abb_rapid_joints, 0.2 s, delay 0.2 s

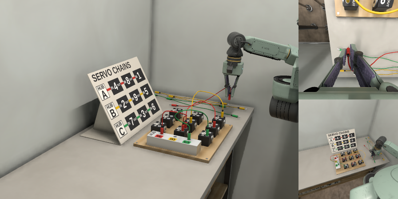R joints 105 105 -61 126 -61 102 -62, 490 -201 130, 1 0 -100, 100 0 1, 9. Torso joints 601. Base. Camera 175 1448 604, 38 -87 -30, -91 -41 3
MoveAbsJ [105.0,105.3,-61.4,126.2,-60.6,101.9,-61.8], vmax, fine, tool0;
g_MoveTo 9.4;
Set_torso [600.8];
Set_base [0.0,0.0,0.0];

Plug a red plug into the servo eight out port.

MoveAbsJ [114.0,107.4,-55.8,135.1,-54.2,100.1,-60.5], vmax, fine, tool0;
g_MoveTo 4.9;
Set_torso [599.9];
Set_base [-0.1,-0.1,0.0];
